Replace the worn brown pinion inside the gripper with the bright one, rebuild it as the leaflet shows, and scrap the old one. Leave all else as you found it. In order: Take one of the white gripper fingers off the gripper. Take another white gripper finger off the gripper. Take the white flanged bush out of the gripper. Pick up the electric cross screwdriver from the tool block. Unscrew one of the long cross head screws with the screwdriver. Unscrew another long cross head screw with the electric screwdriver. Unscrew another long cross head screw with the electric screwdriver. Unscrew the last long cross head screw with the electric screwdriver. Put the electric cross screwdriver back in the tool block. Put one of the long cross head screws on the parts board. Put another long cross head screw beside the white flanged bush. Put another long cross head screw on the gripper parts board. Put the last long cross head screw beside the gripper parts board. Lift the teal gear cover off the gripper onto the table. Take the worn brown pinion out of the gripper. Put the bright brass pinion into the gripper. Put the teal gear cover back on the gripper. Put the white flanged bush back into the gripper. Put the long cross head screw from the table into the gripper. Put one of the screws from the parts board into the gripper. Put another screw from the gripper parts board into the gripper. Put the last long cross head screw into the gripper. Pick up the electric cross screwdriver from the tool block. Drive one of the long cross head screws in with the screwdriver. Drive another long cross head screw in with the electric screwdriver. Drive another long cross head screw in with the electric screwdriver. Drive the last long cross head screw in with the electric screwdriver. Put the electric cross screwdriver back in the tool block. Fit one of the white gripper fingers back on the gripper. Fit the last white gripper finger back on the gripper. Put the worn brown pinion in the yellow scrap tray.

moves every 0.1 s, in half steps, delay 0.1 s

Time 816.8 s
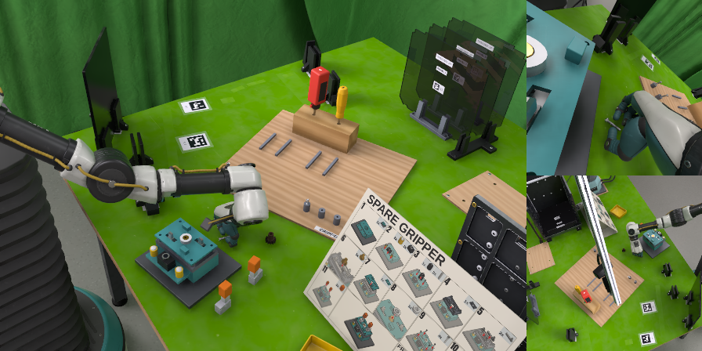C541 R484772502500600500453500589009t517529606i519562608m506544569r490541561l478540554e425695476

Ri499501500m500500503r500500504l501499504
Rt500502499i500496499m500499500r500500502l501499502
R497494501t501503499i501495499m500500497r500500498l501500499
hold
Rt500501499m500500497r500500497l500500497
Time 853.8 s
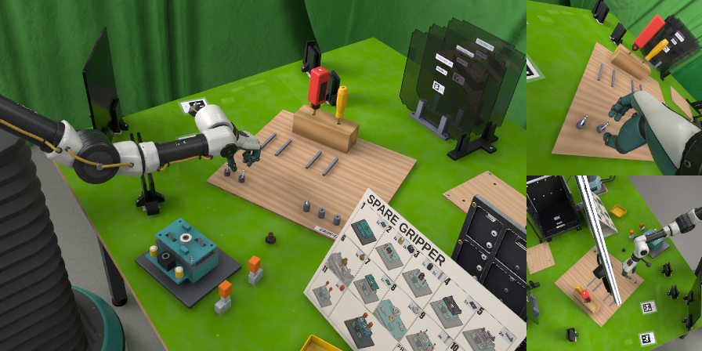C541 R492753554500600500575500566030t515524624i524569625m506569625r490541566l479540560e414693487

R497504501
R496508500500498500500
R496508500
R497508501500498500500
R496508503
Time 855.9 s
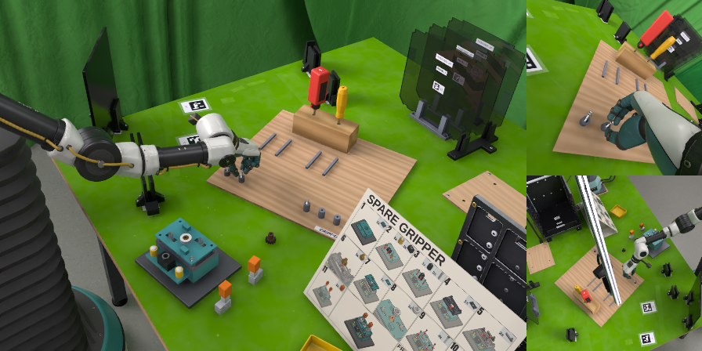C541 R492759554500600500573500568013t516532624i524561625m506558626r490541566l479540560e415692489

Rt499504500i500495500m500494499
Rt500504500i500495500m500495499
Rt500504500i500495500m500497500
Ri500495500
Rt500504499i499498499m500499499r500500499
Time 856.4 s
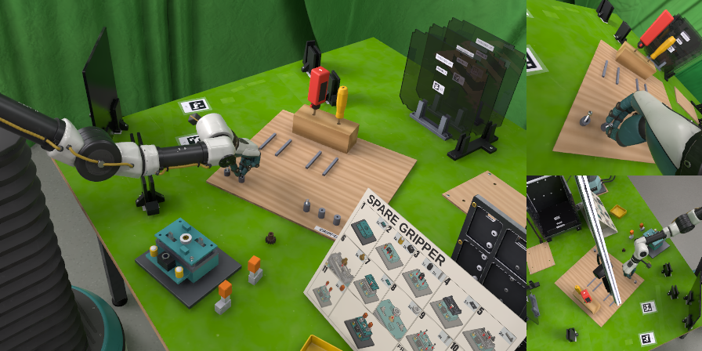C541 R492759554500600500573500568002t515536625i524555626m506551625r490541566l479540560e415692489

Rt501508497i499497498m499497498r500500497l500500498
Rt502510496m499496497
Rt502512495i499494497m499495497r500500497l500500497
Rt501508497i498493497m500498499r500500497
Rt501505498i498495498r500500497l501500498
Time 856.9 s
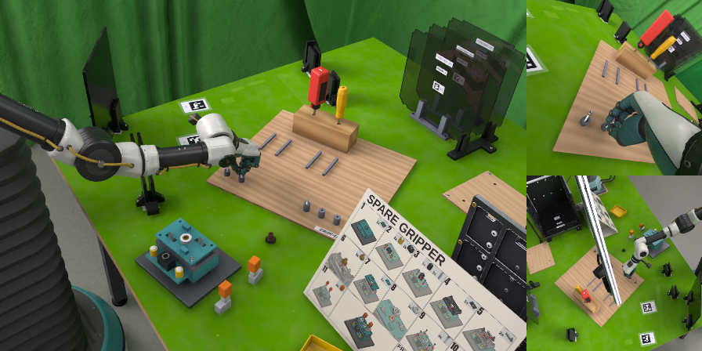C541 R492759554500600500573500568000t515543622i524554625m505547622r490540563l479540557e415692489

R496494498t500502500r500500497l501501498
R496490500t501503499r500500497l500501498
R496486500t501505499i499496499m500499500l500500498
R496482503t501506498m500498499r500501497l500500498
R499480502i499495498l500500498
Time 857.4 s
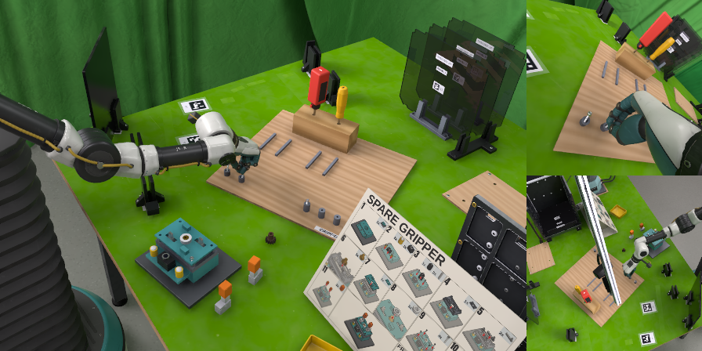C541 R491757554500600500573500568000t516545622i523553625m506547623r490540559l479540554e414693488

R500476500t501506498m500497499l500501498
R499472497r499501499
R496472498i499495498r499501499l500501499
R496472498t500507497
R496476500i499494498r500501499
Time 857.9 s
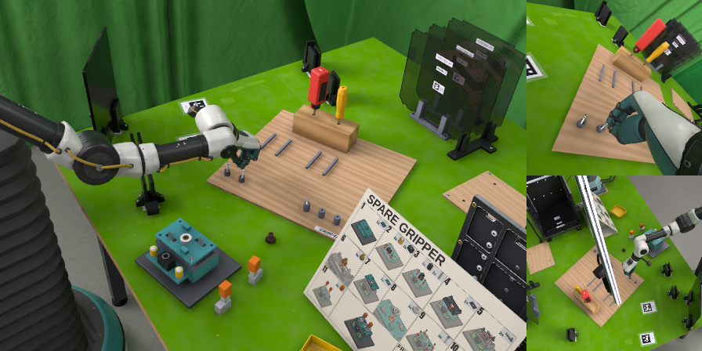C541 R491752554500600500573500568000t516545622i523552624m506546623r490542557l478541551e414693487

hold
hold
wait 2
Rm500499499
Rt500500499i500500499m500505501r500499502l500499501
Rt499488502i501510501m501515502r500499503l501498505
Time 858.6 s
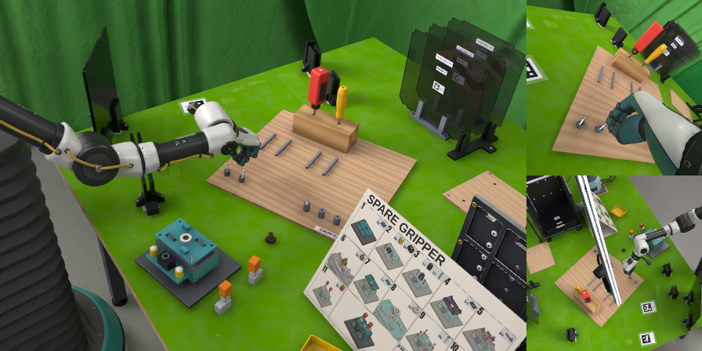C541 R491750554500600500573500568000t516545622i523552625m506546623r490543556l478542551e414693486

Rt499479503i502517501m501523503r500498508
Rt499480503i500515501m500518502r500499505l501499506
Rm500511501
Rr500500502l500499502
Rr500500502l500500502
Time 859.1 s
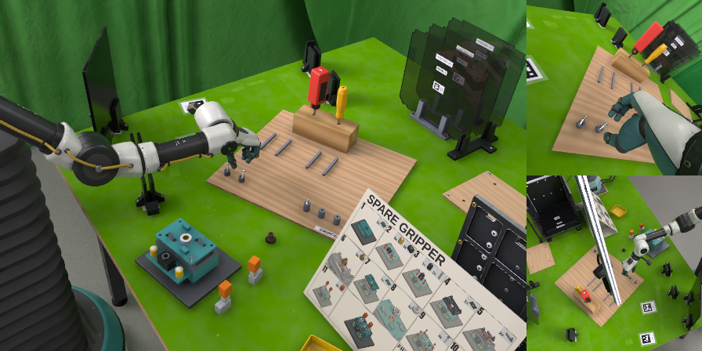C541 R491750554500600500573500568030t515524625i524569626m507569626r490541563l479539558e414693486

Rr500500502
Rr500500502
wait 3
R498502499
R499508502
R501516503
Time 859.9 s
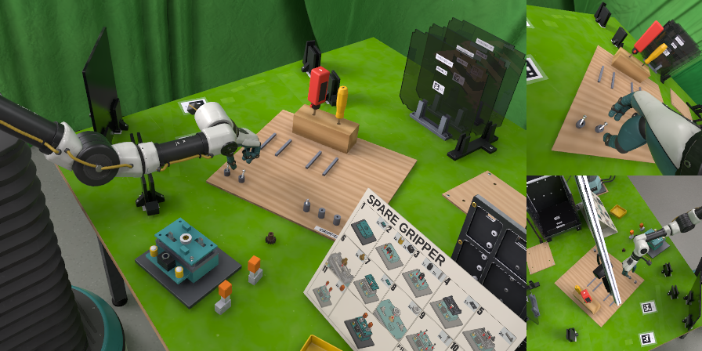C541 R491751554500600500573500568032t515523625i524570626m507570626r490540566l479539560e414693486

R500522504
R499524502
R498520504
R499516502
R497514501
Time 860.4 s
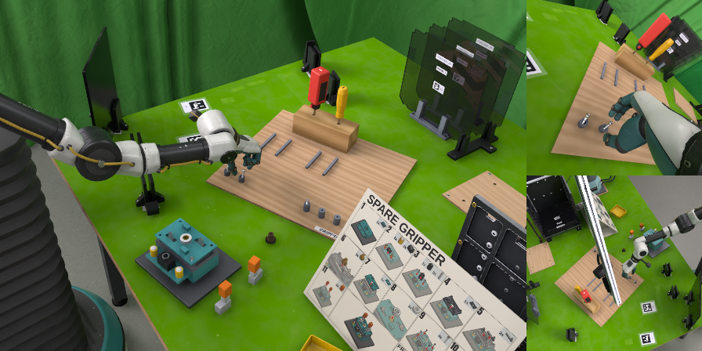C541 R492757555500600500573500568032t515523625i524570626m507570626r490540566l479539560e415692488

R497510501
R499508502
hold
hold
hold
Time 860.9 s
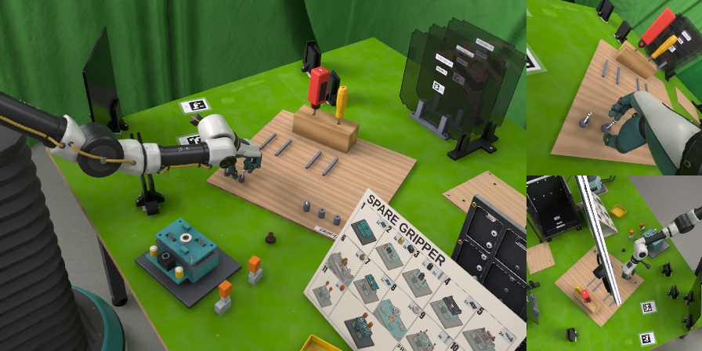C541 R492760555500600500573500568032t515523625i524570626m507570626r490540566l479539560e416691490

hold
R496498500t500507500i500494500m500494500
R495498497
R495498496t500507500i500494500m500494500
Rt500506500i500494500m500494500
R497496496t500506500i500494500m500494500
Rt500506500i500494500m500494500
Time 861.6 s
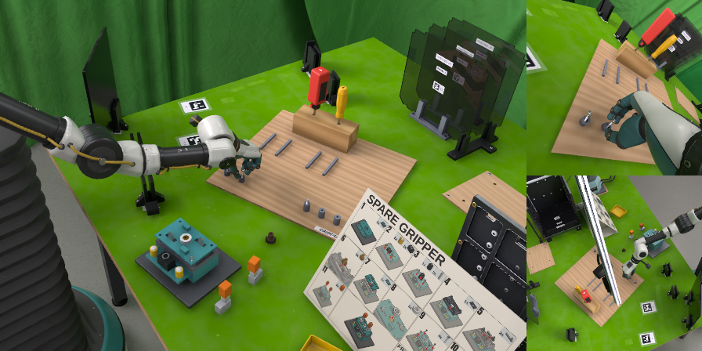C541 R492760554500600500573500568014t515532625i524561626m507562626r490540566l479539560e415691489

R496498498t500506499i500494499m500493499
Rt500506499i500494499m500494499
Rt500505500i500494500m500494500
Rt500504500
Rt500500499i499500500m500499500
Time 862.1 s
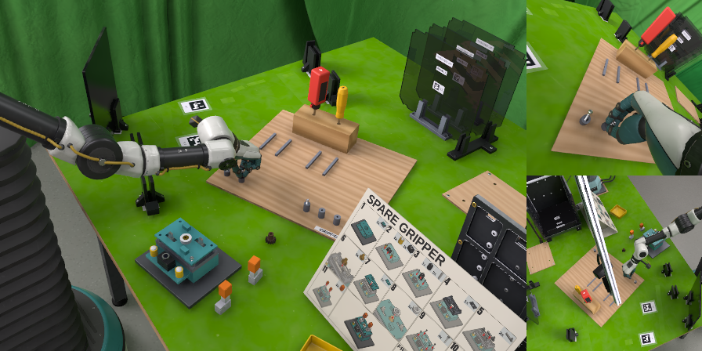C541 R492760554500600500573500568000t515540625i524553626m507552626r490540566l479539560e415691489

Rt500504498i499499499m499498498r500500499l500500499
Rt501508497i499497498m499497497r500500497l500500497
Rt501509497l501500497
Rm500497499r500500497
Ri499498499r500500497l501500498
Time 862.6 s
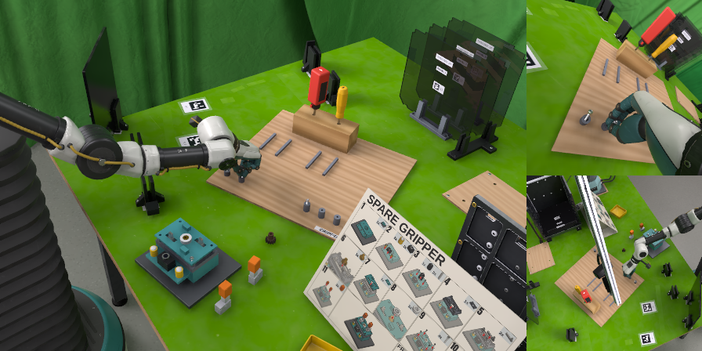C541 R492760554500600500573500568000t515545623i523551624m506550624r490540563l479539557e415691489

Rl500500498
Rr500500497l500500498
Rr500500497l500500498
Rl500501498
R497494501r500501497l500501498
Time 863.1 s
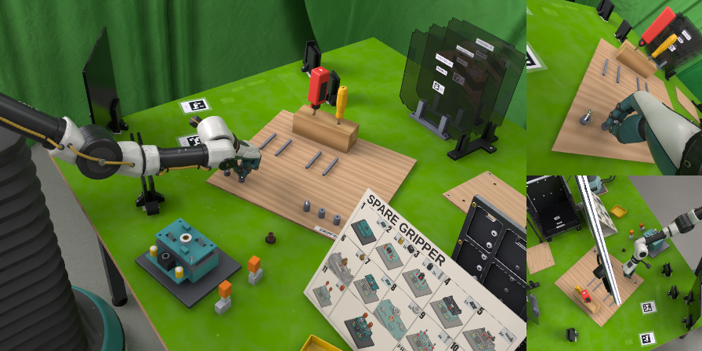C541 R492761554500600500573500568000t515545623i523551624m506550624r490540559l479540554e415691489

Rl500501498
R497494501
hold
Rr499501499l500501499
hold
hold
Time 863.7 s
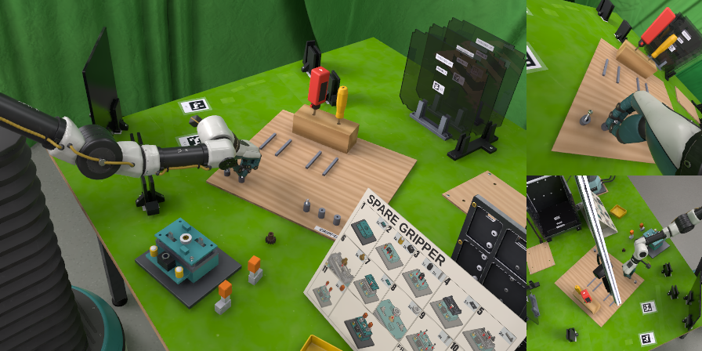C541 R492760554500600500573500568000t515545623i523551624m506550624r490541557l479541552e415691489

R497492501
R496490500
R496488500
R496486500
R498482499
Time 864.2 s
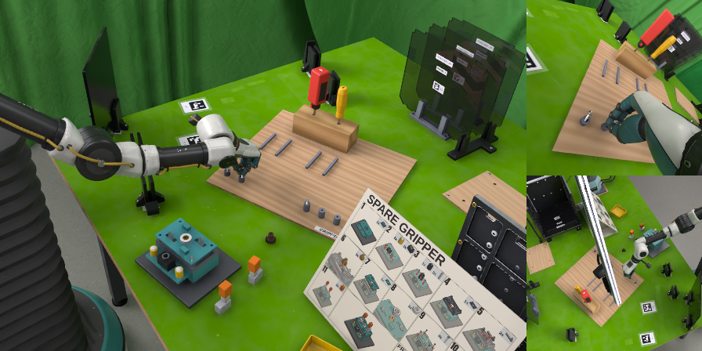C541 R492759554500600500573500568000t515545623i523551624m506550624r490542556l478542551e415692489

R498480499
R500478500
R497478501r500501500
R497476501
R496478498
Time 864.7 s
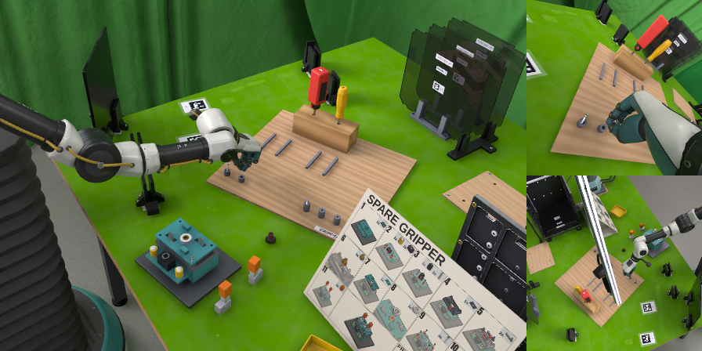C541 R492755554500600500573500568000t515546622i523551624m506549624r490542556l478542551e415692488

R496484498
hold
hold
hold
R495484491500496500500
R494472477500490500500
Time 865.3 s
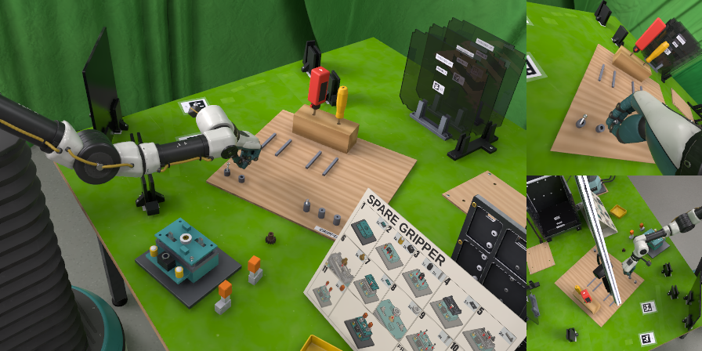C541 R492752554500600500573500568000t515546622i523551624m506549624r490543556l478542551e414693487

R491460460500486500500
R488456452500482500500
R489452446500480500500
R490456444497480501500
R488466438496480500500
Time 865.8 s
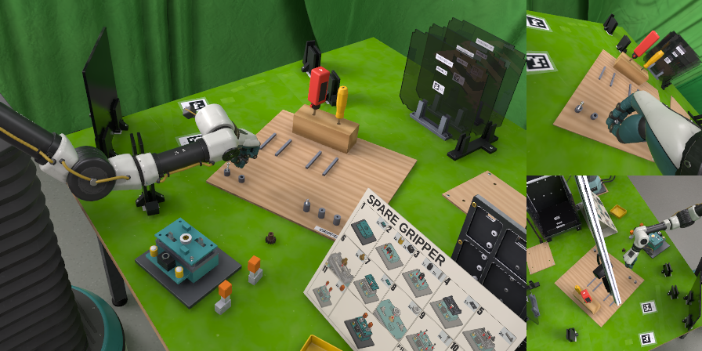C541 R490743543500600500563500578000t515546622i523551624m506549624r490543556l478542551e414695476

R483478434496480500500
R481482430494480499500
R483480431494480499500
R483480434494480499500
R486484433494482499500
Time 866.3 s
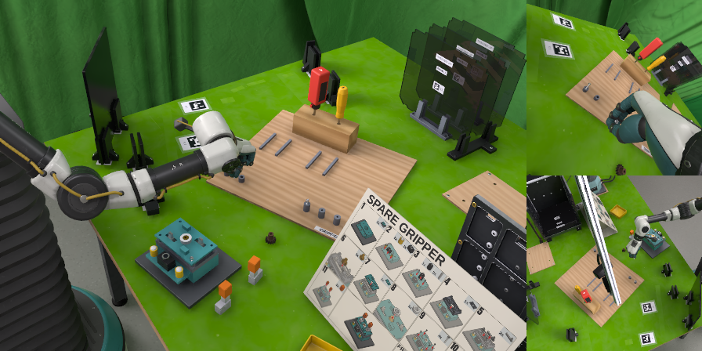C541 R487737525502600495548503588000t515546622i523551624m506549624r490543556l478542551e414695461

R486482433494482499500
R486480433494480499500
R484480432495480497500
R481484430494480499500
R482484429494480499500
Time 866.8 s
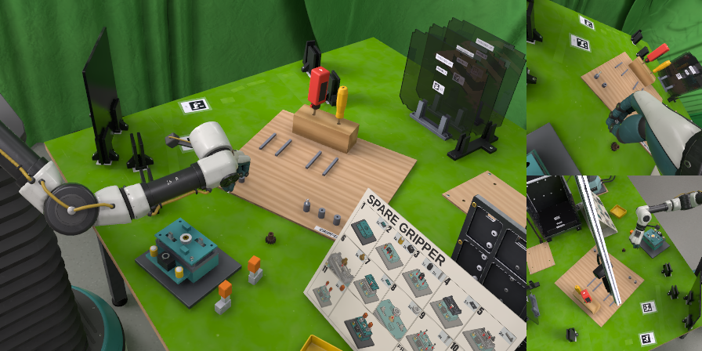C541 R484734508505599491533507594000t515546622i523551624m506549624r490543556l478542551e413690446

R483482429494480499500
R485480430492480498500
R483482429494480499500
R484496432496482498500
R485510435496482498500
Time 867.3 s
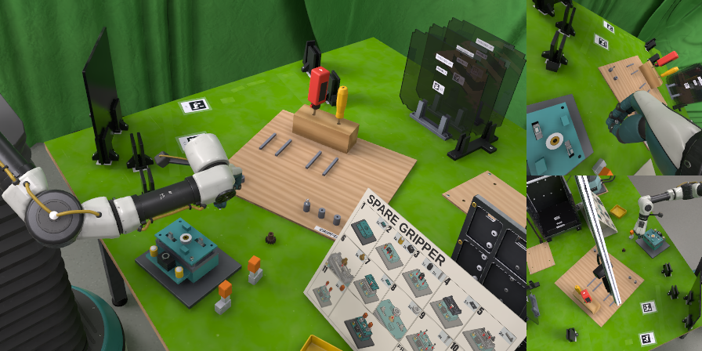C541 R480730489508599487515512598000t515546622i523551624m506549624r490543556l478542551e412682430

R485526439497484501500
R484534441499484502500
R485532453500488500500
R487520467498490499500
R492508485
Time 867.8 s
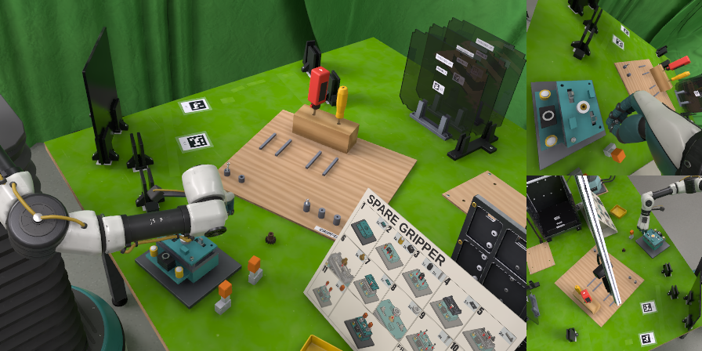C541 R477737475510599487502513599000t515546622i523551624m506549624r490543556l478542551e408677421

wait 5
R497498501
hold
hold
R499498502
hold
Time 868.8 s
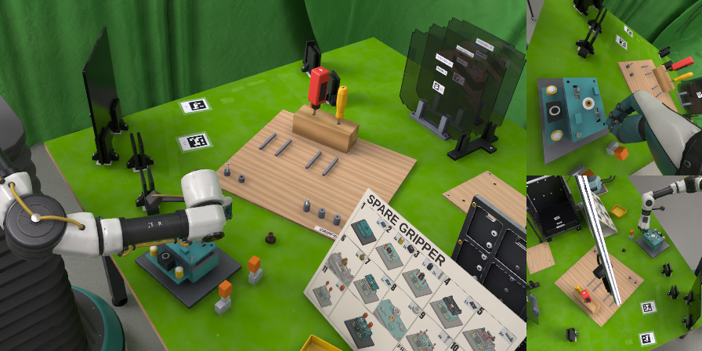C541 R477738473510599486501514599000t515546622i523551624m506549624r490543556l478542551e408676420

hold
R500498500
R499500497
R500502496
R501504494
R500502496
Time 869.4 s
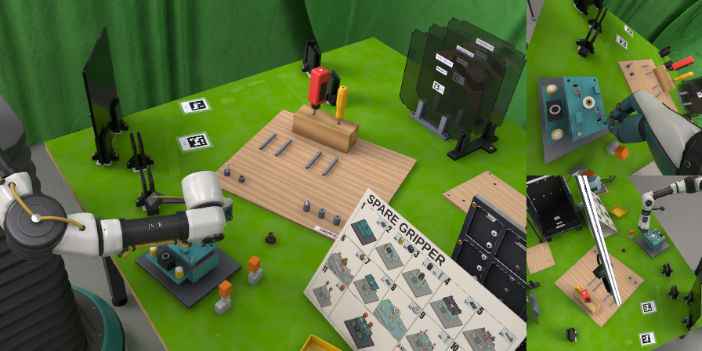C541 R477739473510599486501514599000t515546622i523551624m506549624r490543556l478542551e408677420

R499502497
hold
hold
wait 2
R496498503
hold
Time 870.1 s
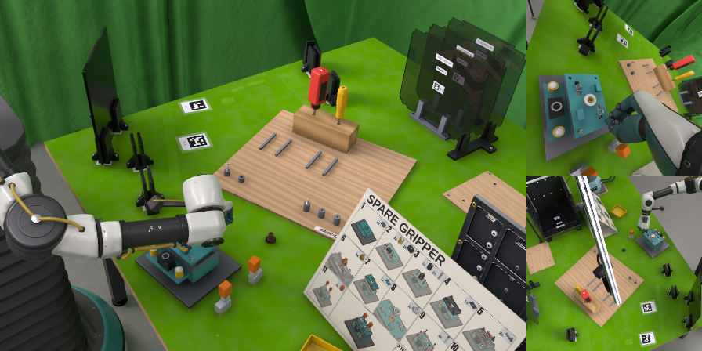C541 R477740472510599486501514599000t515546622i523551624m506549624r490543556l478542551e407677420

R496502503
R498504504
R498504504
R499502502
R499504502
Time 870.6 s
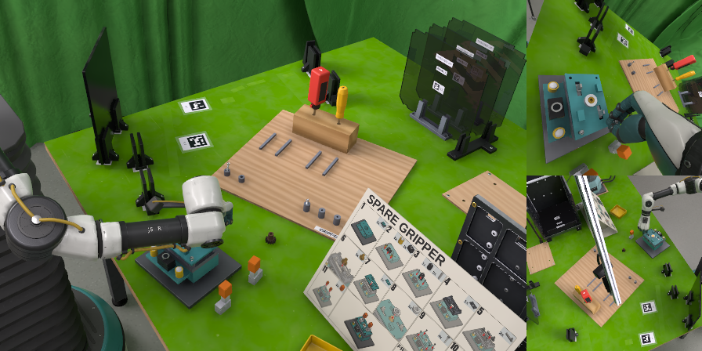C541 R477741472510599486501514599000t515546622i523551624m506549624r490543556l478542551e407678420

R499504502
R496504503
R496502503
hold
R499498502
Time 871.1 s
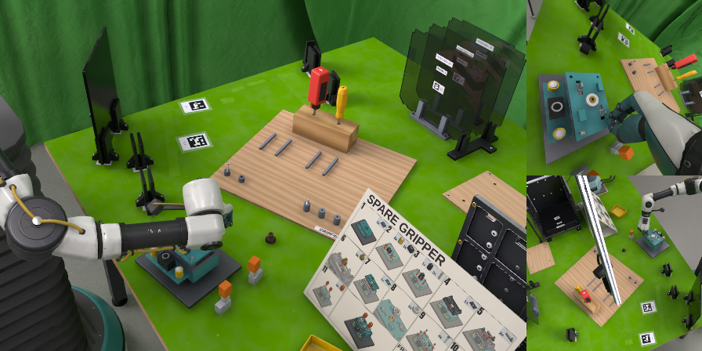C541 R477743472510599486501514599000t515546622i523551624m506549624r490543556l478542551e407679421

hold
hold
hold
Rt500497500i501503500m500504500r500500502l500499501
Rt500486502i501512501m500513501r500499504l500499503
Rt500479502i501514501m500514501r500499506l501497506
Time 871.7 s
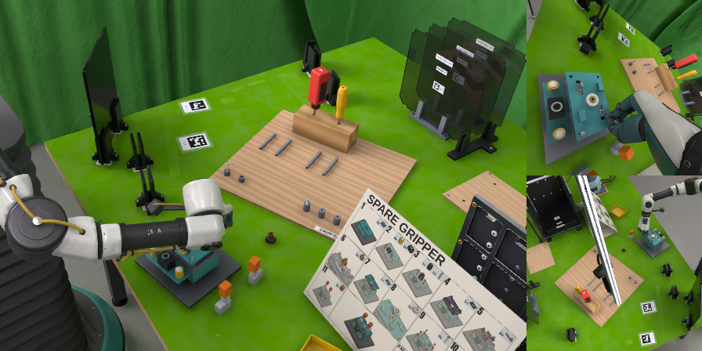C541 R477743472510599486501514599000t515546622i523551624m506550624r490543557l478541551e407679421

Rt500481502i500516501m500517501r500499504l501498507
Ri500513500
Ri500507500m500506500r500500502
Ri500501500r500500502
Rr500500502
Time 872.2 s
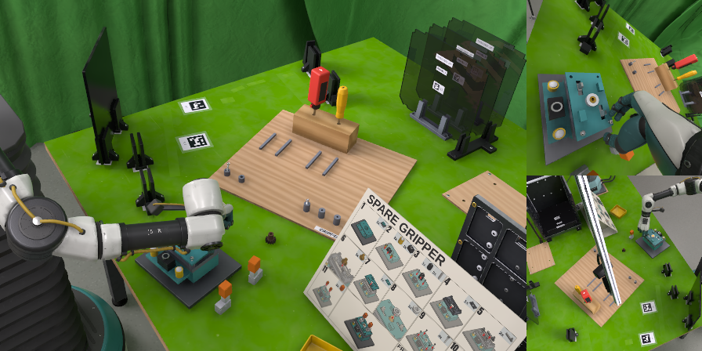C541 R477743472510599486501514599032t515524624i524571625m506570625r490541563l479539559e407679421

Rr500500502
hold
Rr500499501
Rr500499501
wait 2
R499474502
R499454506502502501500
R500448522505508503500
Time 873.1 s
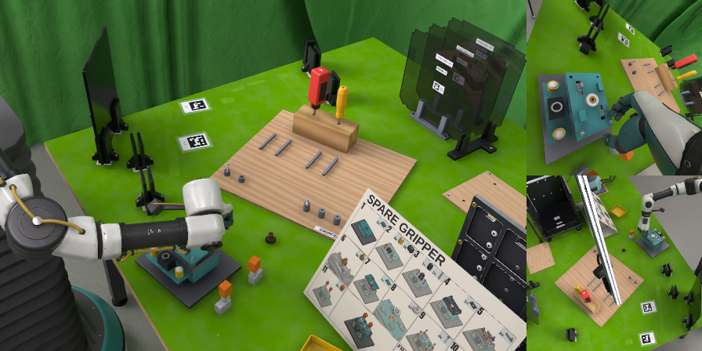C541 R477742472510599486501514599032t515523625i524570625m506570625r490540566l479539559e407678421

R499458542509514504500
R503466557512518508500
R505472563513520509500
R506478561515522510500
R503480562514522507500
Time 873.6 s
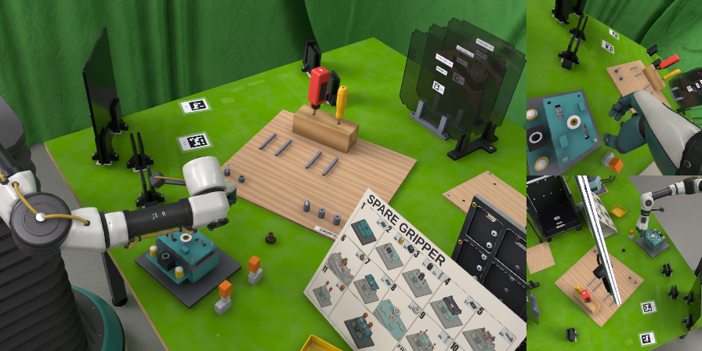C541 R478732483504600493513506599032t515523625i524570625m506570625r490540566l479539559e409678423

R503494575509520504500
R502510590504518502500
R502520601502516501500
R502520601500516500500
R502520599498516499500
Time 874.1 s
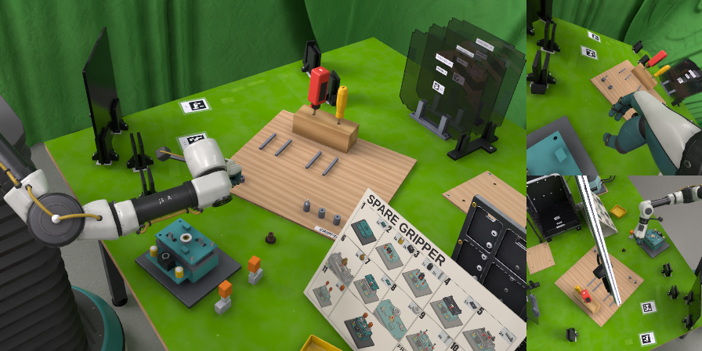C541 R478733503499600500529500596032t515523625i524570625m506570625r490540566l479539559e411688436

R502520595499516497500
R504516596501514498500
R509514596501516498500
R506514597500516500500
R500518596500516500500
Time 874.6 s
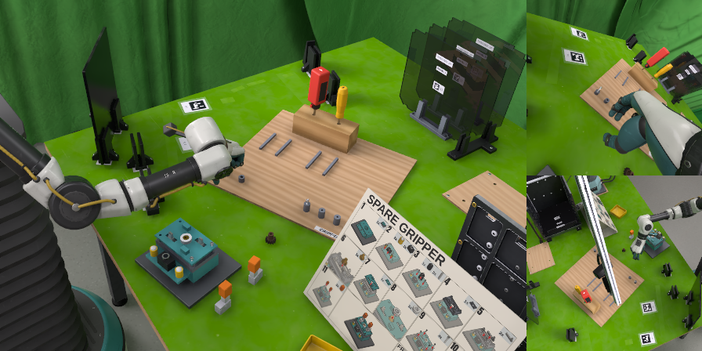C541 R480738528500600500542500591032t515523625i524570625m506570625r490540566l479539559e411697458

R498524595501514498500
R498532595501514498500
R499546589501514498500
R500556576501512498500
R500548558499508497500
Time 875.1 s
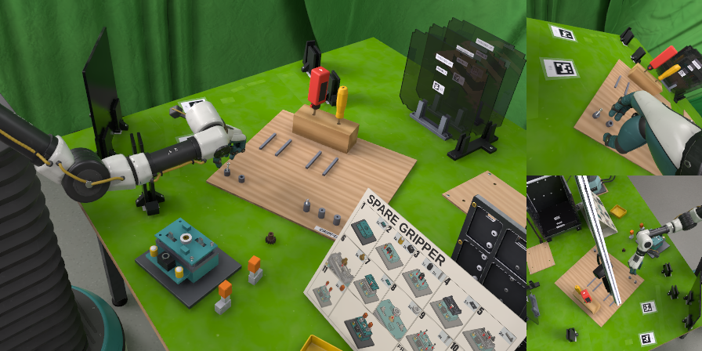C541 R481747552499600500554500584032t515523625i524570625m506570625r490540566l479539559e410698480

R502530541499506497500
R501514521
R499504506
R497496501
hold
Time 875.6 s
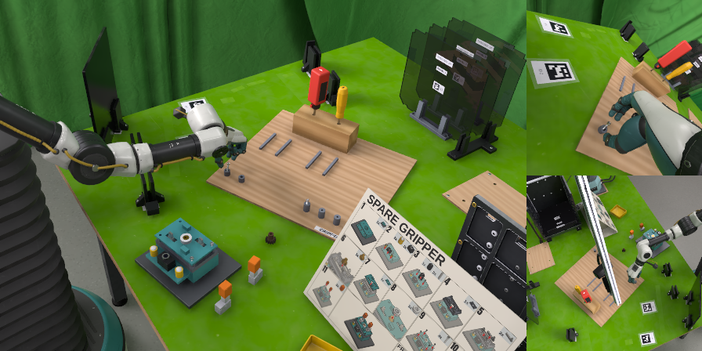C541 R481755562500600499558500582032t515523625i524570625m506570625r490540566l479539559e410696489

hold
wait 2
R498500499
R498502499
R498506499
R499508502
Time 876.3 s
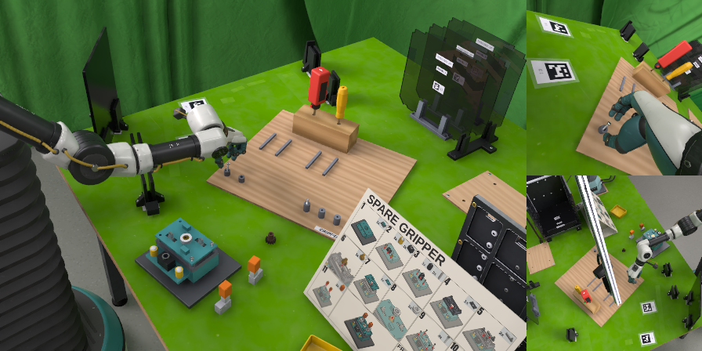C541 R481756562500600500557500582032t515523625i524570625m506570625r490540566l479539559e410696490

R499510502
R500508500
R498508499500500500500
R498506499
R496504498
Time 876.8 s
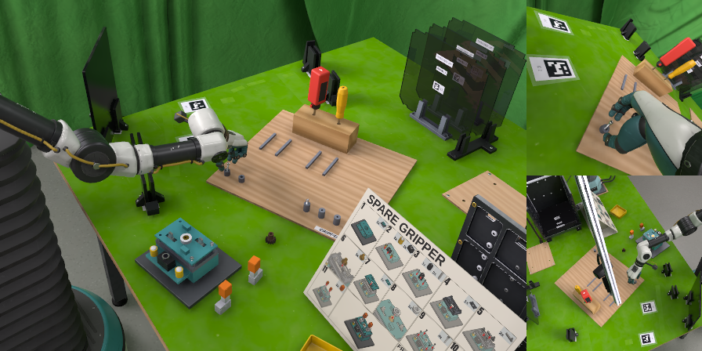C541 R482758562500600500557500582032t515523625i524570625m506570625r490540566l479539559e411695491

hold
hold
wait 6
R496496498t500506500i500496500m500496500
R496494498
R496494498i500496500m500496500
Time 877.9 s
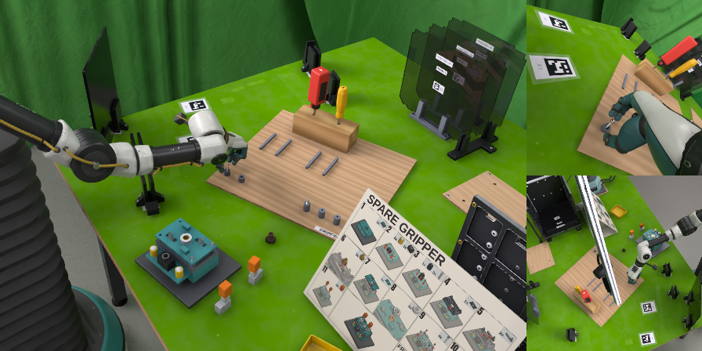C541 R482759561500600500557500582030t515524625i524569625m506569625r490540566l479539559e411695490

R496496498t500505500i500495500m500496500
R495498497t500504500m500496500
Rt500504500i500495500m500496500
Rt500505500i500495500m500496500
Rt499505500i500495500m500496500
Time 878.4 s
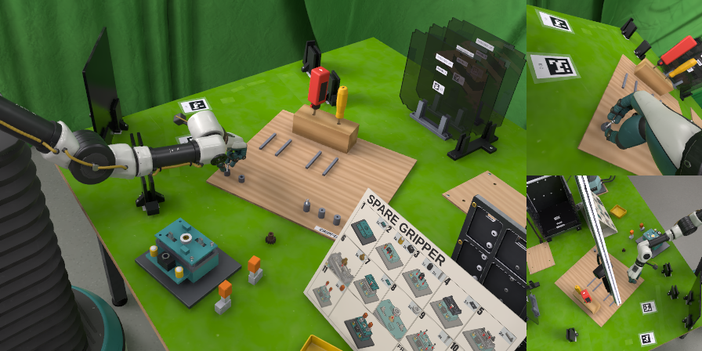C541 R481759561500600500557500582015t516532625i524562625m506562625r490540566l479539559e410696490

Rt499505500i500495500m500496500
Rt500505500i500495500m500495500
Rt500505500i500495500m500496500
Rt500505500i500495500m500495500
Rt500503499i500499500m500499500
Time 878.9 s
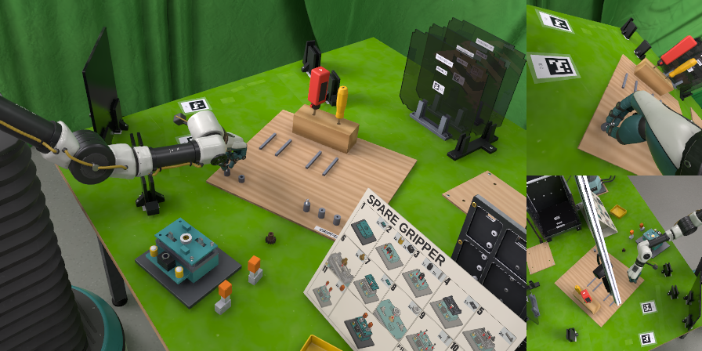C541 R481759561500600500558500582002t515539625i524555626m506556625r490540566l479539559e410696490

Rt501507497i499497498m500498498r500500499l500500499
Rt501511495i498496497m500497497r500500497l501500497
Ri499496498
Rt501507498m500497499r500500497l501501497
Rr500500497l500500497
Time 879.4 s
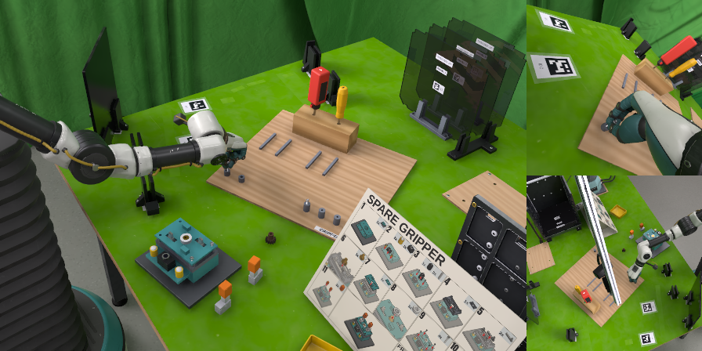C541 R481759561500600500558500582000t515545623i523553624m506554624r490540564l479539557e410696490

R496494498
R498492499r500500497l500500498
R498488499r500501497l500501498
R499484502i499496499
R497480501r500501498l500501498
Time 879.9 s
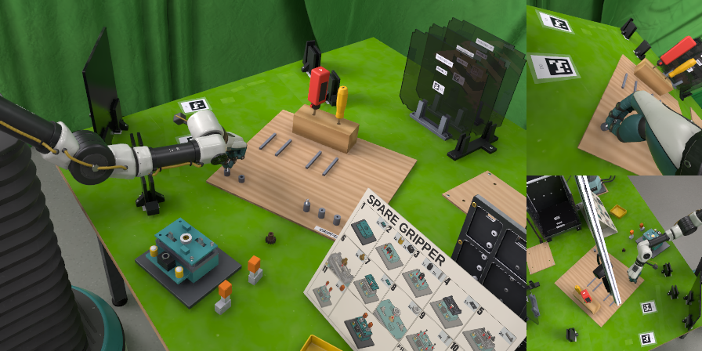C541 R481759561500600500557500582000t515546623i524553625m506553624r490540559l479540553e410696489

R497478501t501506498r500501498
R497476501l500501499
R499474502r500501499
R498472504m500498499r500501499l500501499
R496476503
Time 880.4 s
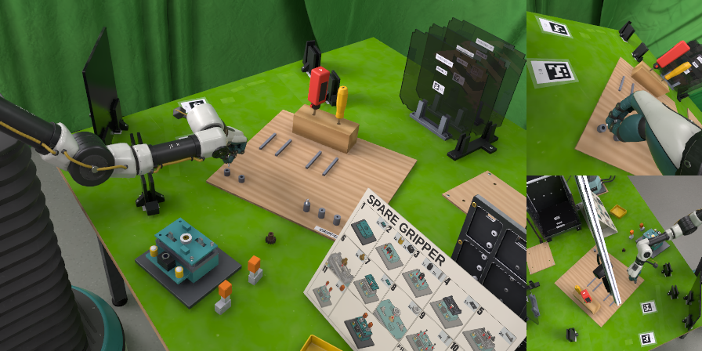C541 R481754561500600500558500582000t515546623i524553625m506553624r490542557l478541551e410696489

Rr499501499
hold
hold
R493488488500496500500
R488476474500494500500
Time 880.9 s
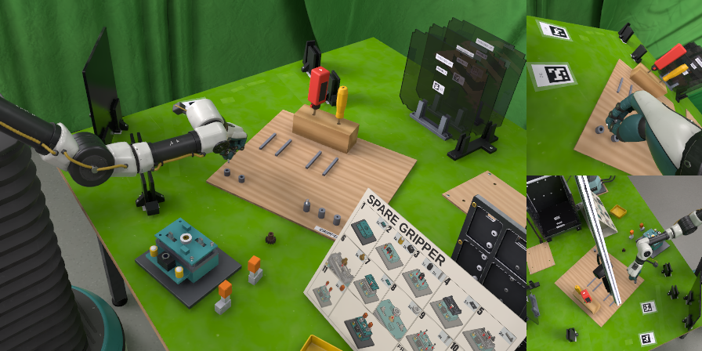C541 R481751561500600500557500582000t515546623i524553625m506553624r489543556l478542550e410696488

R479464461500490500500
R474454454500486500500
R472452448500484500500
R473454447500484500500
R475466443499484502500
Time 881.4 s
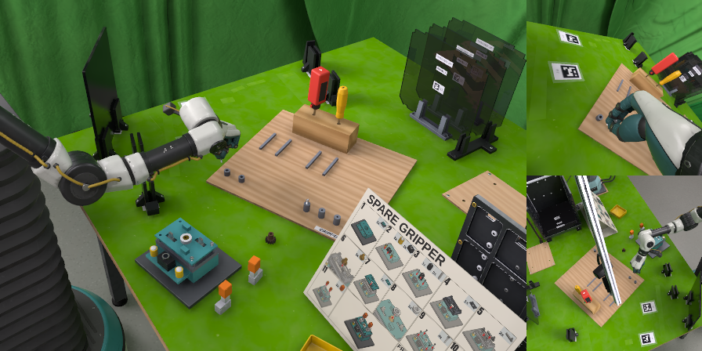C541 R476742550501600500548500588000t515546623i524553625m506553624r489543556l478542550e408700477

R477476438501484503500
R476482435501484503500
R476484435499484502500
R476486435499484502500
R474486436500484500500
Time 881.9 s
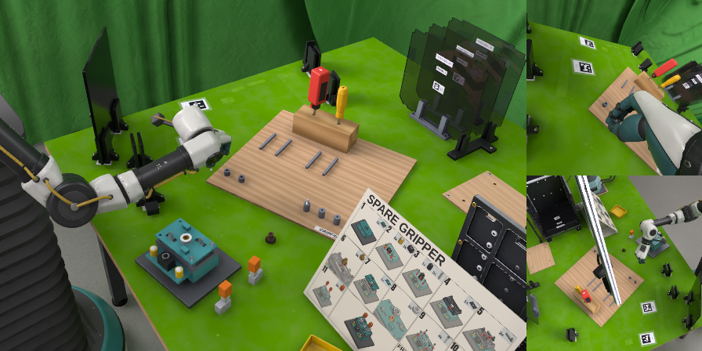C541 R471737534499600500536500593000t515546623i524553625m506553624r489543556l478542550e408700461

R472486435502484501500
R474484436501484503500
R477484433499484502500
R477484433499484502500
R478484431499484502500
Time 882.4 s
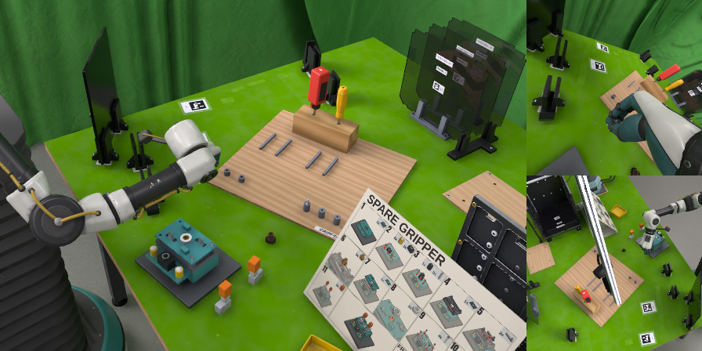C541 R465734517499600500522500598000t515546623i524553625m506553624r489543556l478542550e406695443

R478484431501484503500
R478492436502484501500
R477502442500486500500
R476518444499486502500
R476528444499484502500
